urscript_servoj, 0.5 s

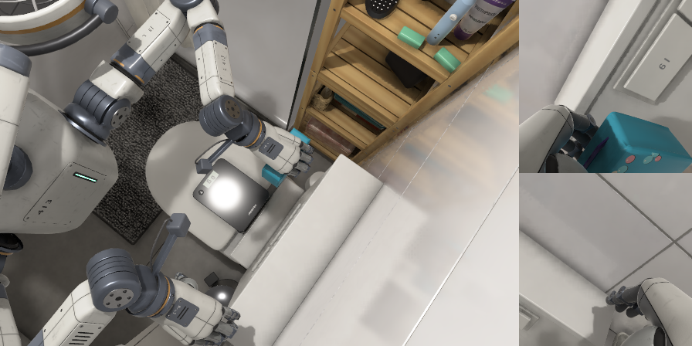R joints 118 14 -77 89 -99 101 -107, 443 22 1126, 0 0 -100, 100 0 0, 96, tips 15 -12 123, 21 106 124, 4 106 125, -13 107 122, -28 104 102. L joints 1 93 14 133 61 -78 36, 399 335 983, 10 35 -93, -99 7 -8, 46, tips 15 -16 124, 21 -77 125, 4 -77 125, -13 -77 121, -27 -83 110. Torso joints 498. Camera 456 157 1840, -10 13 -99, 81 59 0
servoj([2.0653, 0.2472, -1.3383, 1.5590, -1.7224, 1.7632, -1.8606]) # right
rq_move(0) # right
set_thumb([0.015, -0.012, 0.123]) # right
set_index([0.021, 0.106, 0.124]) # right
set_middle([0.004, 0.106, 0.125]) # right
set_ring([-0.013, 0.107, 0.122]) # right
set_little([-0.028, 0.104, 0.102]) # right
servoj([0.0183, 1.6261, 0.2437, 2.3241, 1.0732, -1.3592, 0.6236]) # left
rq_move(133) # left
set_thumb([0.015, -0.016, 0.124]) # left
set_index([0.021, -0.077, 0.125]) # left
set_middle([0.004, -0.077, 0.125]) # left
set_ring([-0.013, -0.077, 0.121]) # left
set_little([-0.027, -0.083, 0.110]) # left
set_torso([0.498])

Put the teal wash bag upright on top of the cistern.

servoj([2.0659, 0.2469, -1.3377, 1.5574, -1.7219, 1.7633, -1.8618]) # right
servoj([-0.1815, 2.0970, 0.5721, 1.9858, 1.5091, -1.2857, 0.5646]) # left
rq_move(171) # left
set_thumb([0.017, -0.045, 0.117]) # left
set_index([0.021, -0.059, 0.121]) # left
set_middle([0.004, -0.071, 0.123]) # left
set_ring([-0.012, -0.074, 0.120]) # left
set_little([-0.028, -0.083, 0.110]) # left
